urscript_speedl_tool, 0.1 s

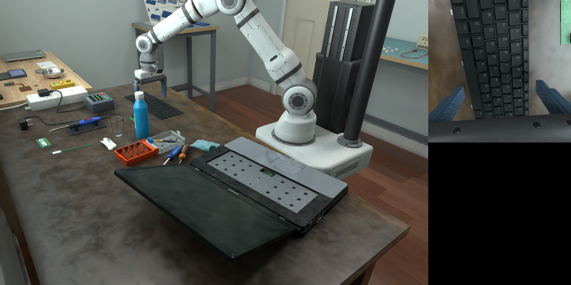R -248 512 1286, 0 100 0, -76 0 -65, 110. Base. Camera 546, 1 49 87, 100 -2 0

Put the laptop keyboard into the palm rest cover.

speedl(in_tool([-0.002, -0.007, 0.008, 0.00, 0.00, 0.00]), a=5)
rq_move(0)
set_base([0.000, 0.000, 0.00])
